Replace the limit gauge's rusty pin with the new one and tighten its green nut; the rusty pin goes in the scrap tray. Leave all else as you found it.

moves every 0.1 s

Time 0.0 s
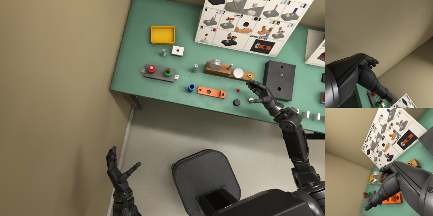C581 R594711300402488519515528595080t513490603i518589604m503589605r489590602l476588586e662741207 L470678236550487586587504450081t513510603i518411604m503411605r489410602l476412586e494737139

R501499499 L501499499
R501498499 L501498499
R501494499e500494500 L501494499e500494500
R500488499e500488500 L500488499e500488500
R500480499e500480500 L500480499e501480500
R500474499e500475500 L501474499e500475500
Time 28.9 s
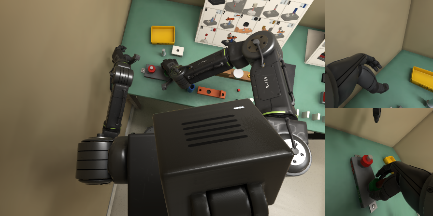C581 R507737331499600500465500594038t512513605i520564605m506564605r492534554l482533549e575647313 L464715344537582544577500436044t513489604i520432605m505433605r492466555l482467551e448698237

R502500498500561499500
R501500498500542499500
Rt501503500
R500500499
hold
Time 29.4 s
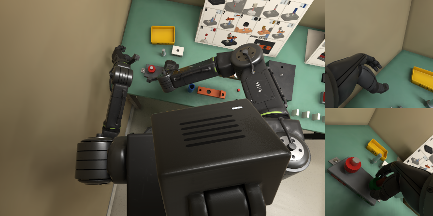C581 R507738330500600500518500598036t513516604i520564605m506564605r492534554l482533549e569657310 L464715344537582544577500436044t513489604i520432605m505433605r492466555l482467551e448698237

Rt500501500
hold
Rt499500500i500495500m500496500r500500501l500500501
R500499499500499500500m500495500
R500499499500496500500i500495500
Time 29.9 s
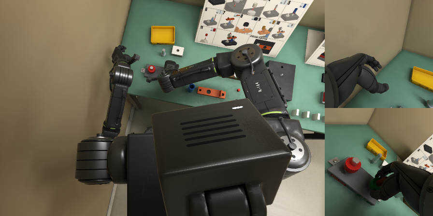C581 R507738330500600500519500598032t513515604i520560605m506561605r492534555l482532550e569657310 L464715344537582544577500436044t513489604i520432605m505433605r492466555l482467551e448698237

R501499499500490500500t500504500i499498500m500499500e504493503
R501500499500478500500t502523495i499490498m499491497r500500498l500501499
R501500498500459500500t504538485i498483494m499483493l501500498e530493501
R501499499500442500500t505543479i498478492m499480491r500500497e541490501
R502499499501431501500t503539481i497481493m500481492l501500498
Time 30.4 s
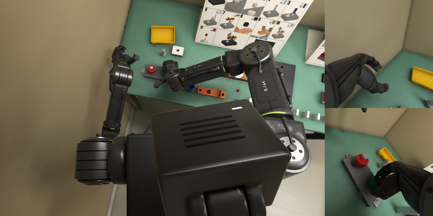C581 R507738330501600499474501597025t515520604i521556605m504559604r492534553l483533548e576654310 L464715344537582544577500436044t513489604i520432605m505433605r492466555l482467551e448698237

R502499500501426501500t502537483m500480492r499500498l500500498e528467509
R502499500501424501500t500533486i497485495m500483494r499500498l500500498
R502499500500423501500t498527490i498488496m500486495r500500498l500500498
R502498501500424501500t497520494i499492498m500491497r500500498
R502498501500424501500t495514496i498496499m501494498r500500498l500501498e456464512
